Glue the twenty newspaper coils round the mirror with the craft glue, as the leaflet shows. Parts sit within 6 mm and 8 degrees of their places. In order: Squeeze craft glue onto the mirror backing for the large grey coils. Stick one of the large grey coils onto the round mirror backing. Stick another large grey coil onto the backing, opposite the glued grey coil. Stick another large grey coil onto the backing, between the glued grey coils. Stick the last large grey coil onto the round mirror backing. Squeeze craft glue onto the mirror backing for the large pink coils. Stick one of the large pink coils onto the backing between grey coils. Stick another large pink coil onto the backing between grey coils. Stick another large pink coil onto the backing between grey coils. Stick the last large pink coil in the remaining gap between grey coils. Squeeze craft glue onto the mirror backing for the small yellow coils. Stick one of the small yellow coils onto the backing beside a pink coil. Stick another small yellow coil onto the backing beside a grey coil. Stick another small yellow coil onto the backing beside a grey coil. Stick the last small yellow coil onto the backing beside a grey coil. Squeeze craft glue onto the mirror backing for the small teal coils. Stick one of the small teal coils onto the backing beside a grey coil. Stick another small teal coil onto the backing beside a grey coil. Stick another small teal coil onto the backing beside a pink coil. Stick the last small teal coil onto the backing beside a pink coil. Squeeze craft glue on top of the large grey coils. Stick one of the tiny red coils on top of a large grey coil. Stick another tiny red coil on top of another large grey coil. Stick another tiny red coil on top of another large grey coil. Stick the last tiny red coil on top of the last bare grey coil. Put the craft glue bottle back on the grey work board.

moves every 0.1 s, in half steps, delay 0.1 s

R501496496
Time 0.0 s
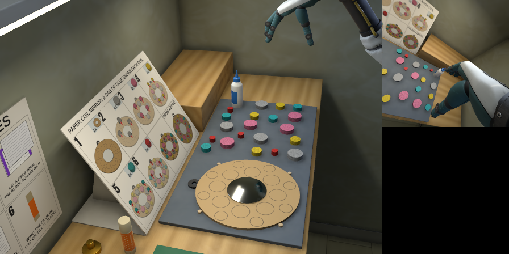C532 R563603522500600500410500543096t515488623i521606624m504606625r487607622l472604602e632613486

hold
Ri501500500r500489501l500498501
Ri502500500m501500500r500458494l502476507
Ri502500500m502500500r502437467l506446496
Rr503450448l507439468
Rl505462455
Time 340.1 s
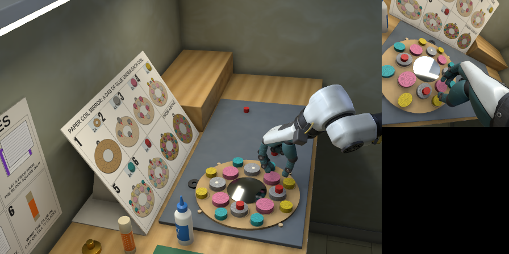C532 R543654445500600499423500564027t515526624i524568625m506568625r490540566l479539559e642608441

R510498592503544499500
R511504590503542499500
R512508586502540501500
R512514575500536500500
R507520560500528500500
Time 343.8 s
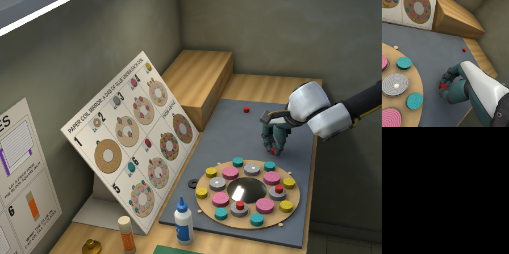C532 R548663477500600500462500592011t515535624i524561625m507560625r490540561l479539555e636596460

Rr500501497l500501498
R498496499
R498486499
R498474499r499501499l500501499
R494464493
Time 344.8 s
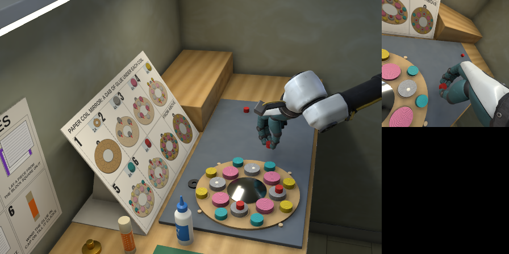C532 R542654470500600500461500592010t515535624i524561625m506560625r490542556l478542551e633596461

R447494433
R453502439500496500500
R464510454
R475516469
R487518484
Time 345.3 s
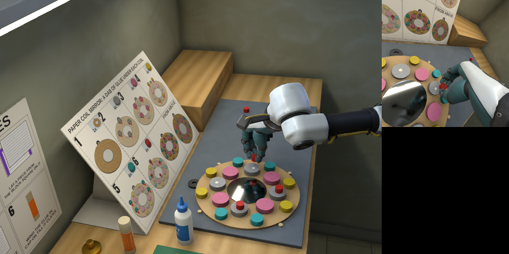C532 R531655456500600500459501591010t515535624i524561625m506560625r490542556l478542551e622614436

R494518493
R499510497
hold
hold
hold
hold
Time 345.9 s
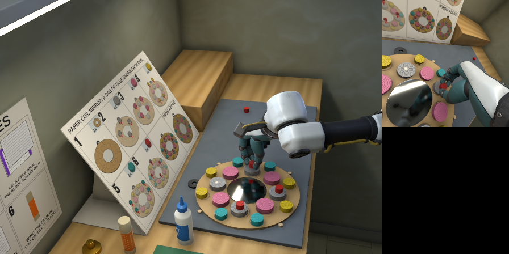C532 R530657456500600499459500591010t515535624i524561625m506560625r490542556l478542551e621615434

R500500500
R500504500
R500506500
R501504498
R499502497
R499502497
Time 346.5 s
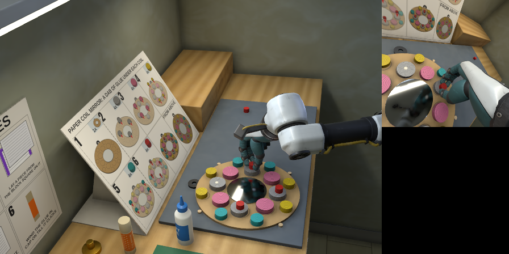C532 R530659456500600500459500591010t515535624i524561625m506560625r490542556l478542551e621615434

hold
hold
hold
hold
hold
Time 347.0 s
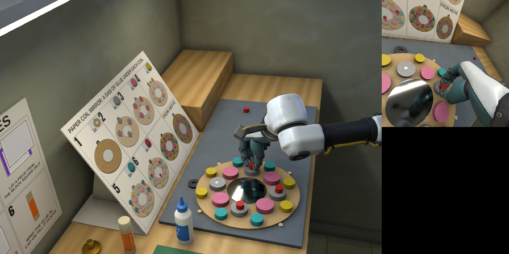C532 R530659456500600500459500591010t514535624i524561625m506560625r490542556l478542551e621615434

Rt501505499i499497499m500498499
Rt500501500i500500501m500499500
Rt500498500i500502500m500502500
Rt500496500i500504500m500504500
Rt500494500i500506500m500506500r500499502l500499501
Rt501494500i500507500m500506500r500497503l501497503
Ri500507500m501503500r500499506l500498503
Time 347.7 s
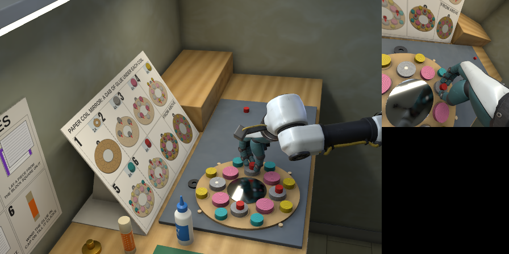C532 R530659456500600500459500591022t514529624i523565625m506566625r490541558l478541552e621615434

Ri500506500r500499504l501499506
R500492500r500500503l501499505
R498478499m500500501r500500502
R498470510i500498501r500500502l500500502
R500472528i500496500r500500502
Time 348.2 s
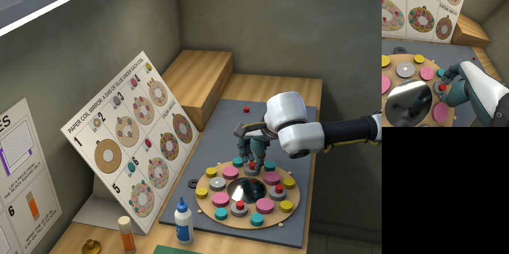C532 R530656457500600500459500591027t515527624i523571625m506567625r490540563l479539558e621615435

R505482553500498500500i500496500r500500502l500500501
R506490575500496500500r500500502
R504492589500494500500t500496500i500503500m500503500
R505494600500494500500
R505494605502494501500
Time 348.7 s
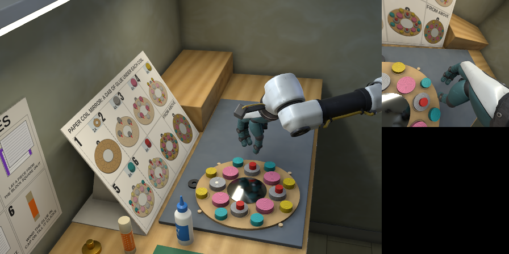C532 R531654475500600499456501590031t515524624i523570625m506570626r490540566l479539559e623601458

R504494607502494501500
R506494607500494500500
R509494606500494500500
R508496608
R506498607502496501500
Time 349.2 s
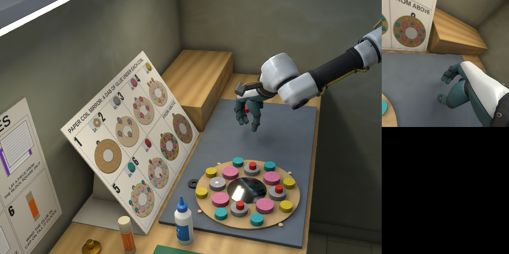C532 R533654502500600499452500587033t515523624i523570625m506570626r490540566l479539559e622578476

R506500609502494501500
R508502608500494500500
R508504602500494500500
R507508593502494501500
R508512576
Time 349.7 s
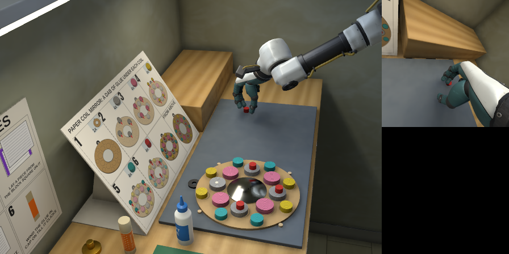C532 R534655525500600499448501585033t515523624i523570625m506570626r490540566l479539559e619574478

R504516562
R502520539
R501522515
R500518500
hold
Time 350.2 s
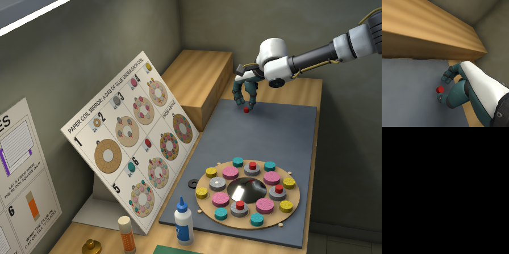C532 R535661537500600500447500585033t515523624i523570625m506570626r490540566l479539559e611584473

R501500496
hold
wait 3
R502494494
hold
hold
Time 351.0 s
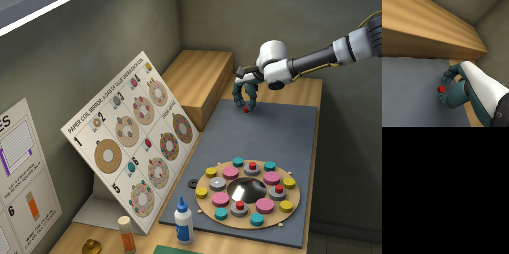C532 R535661537500600500447500585033t515523624i523570625m506570626r490540566l479539559e612584472

R501494496
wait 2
R503500499
R505504498
R505506498
R503506497
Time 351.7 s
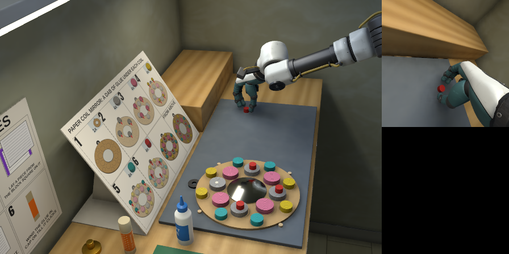C532 R535662537500600500447500585033t515523624i523570625m506570626r490540566l479539559e612585472

hold
R501500496
hold
Rt500505500i500496500m500494499
hold
Rt500505500i500496500m500495500
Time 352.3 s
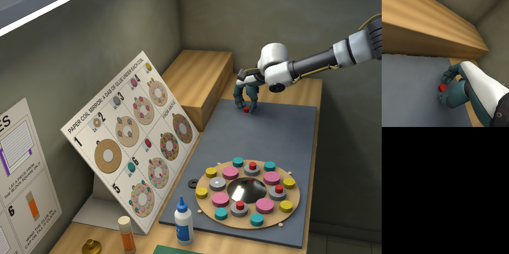C532 R536663537500600500447500585028t515525624i523569625m506567625r490540566l479539559e611585471

Rt500504500i500496500m500496500
Rt500503500i500496500m500496500
Rt500503500i500496500m500495500
Rt500504500i500495500m500495500
Ri500495500m500495500
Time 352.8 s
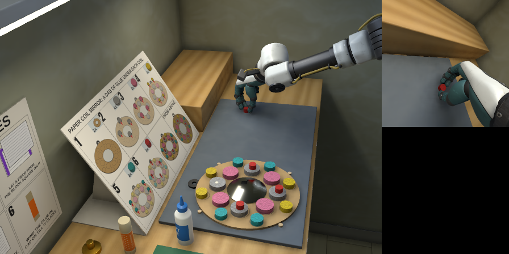C532 R536663537500600500447500585016t515531624i523562625m506560625r490540566l479539559e611585471

Rt500504500i500495500m500495500
Rt500502499i500499499m500499499
Rt500507498i499498499m500498499r500500499l500500499
Rt501512496i499496498m499497497r500500497l501500497
Rm499496498
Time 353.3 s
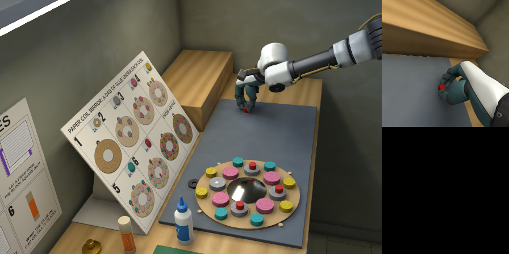C532 R535663537500600500447500585012t515532624i524560625m507558625r490540566l479539559e611585471

Ri499494498m500495498r500500497l501501497
Ri499493498r500500497l500500497
Rl500500498
Rr500500497l500500498
hold
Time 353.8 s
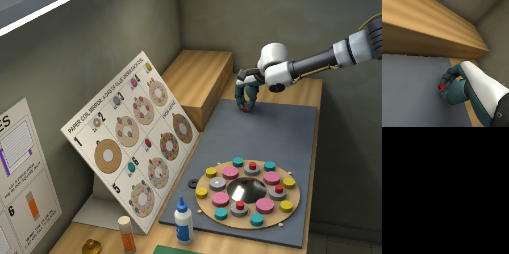C532 R536663537500600500447500585010t515534624i524560625m507557625r490540561l479539555e611585471

Rr500501497l500501498
hold
R501490498
R501478498r500501499l500501499
R499468491
R495464479
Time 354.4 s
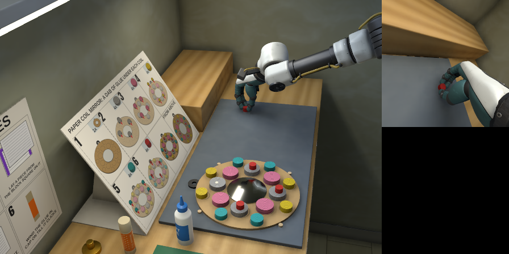C532 R535662537500600500447500585010t515534624i524560625m507557625r490541557l479541552e612584472

R490464458500498500500r499501499l500501499
R485470439500496500500
R479478419498494499500
R474484405498494499500
R471486397501494498500
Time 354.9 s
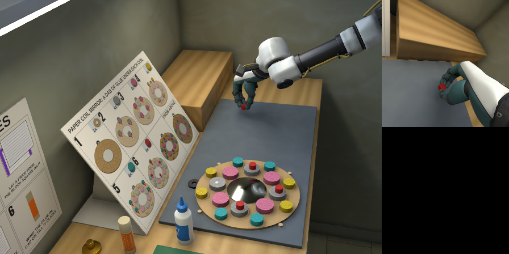C532 R532655524500600500445500583010t515534624i524560625m507557625r490542556l478542551e618577477

R470488394500494500500
R468490394500494500500
R465492390498494499500
R463494390498494499500
R465496390500494500500
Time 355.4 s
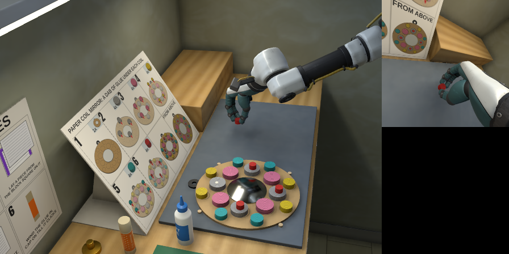C532 R524653499500600500441500580010t515534624i524560625m507557625r490542556l478542551e618588470

R468498394500494500500
R468498394500494500500
R468498394500494500500
R466498393500492500500
R465500395
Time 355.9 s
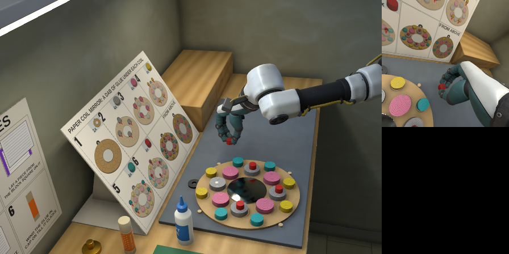C532 R516653473500600500437500577010t515534624i524560625m507557625r490542556l478542551e613607450

R466498397500494500500
R471500408500494500500
R476502418500494500500
R481504433
R485508443
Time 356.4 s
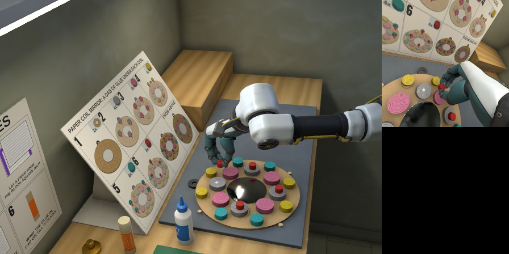C532 R509654452500600500433500574010t515534624i524560625m507557625r490542556l478542551e606615431

R491512462
R495516479
R500514494
hold
hold
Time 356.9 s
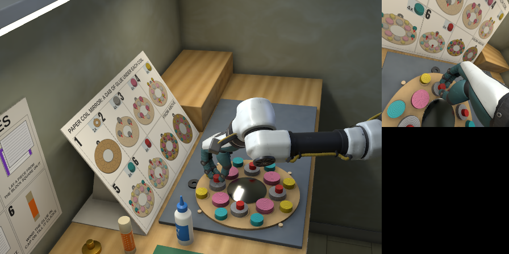C532 R507657444500600500433500574010t515534624i524560625m507557625r490542556l478542551e604618422

hold
hold
Rt502509498i498493498r500501499
R500498500
hold
hold
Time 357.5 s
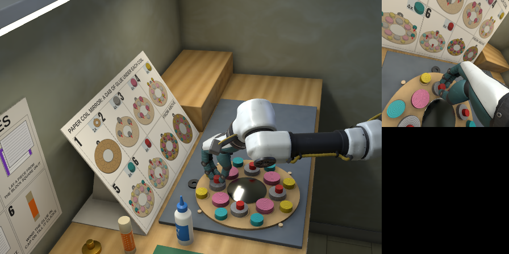C532 R507658444500600500433500574010t516533624i523560625m507556625r490543556l478542551e604618422

hold
R502500501
R502502501
R502504501
R502504501
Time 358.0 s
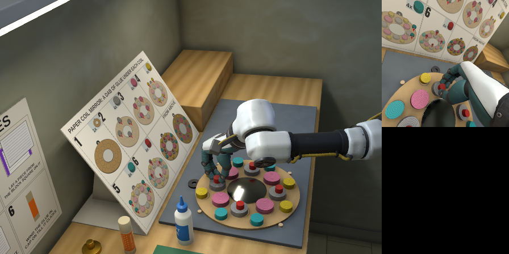C532 R507658445500600500433500574010t516533624i523560625m507556625r490543556l478542551e604617422

hold
R501504498t500510497m500498499
hold
hold
hold
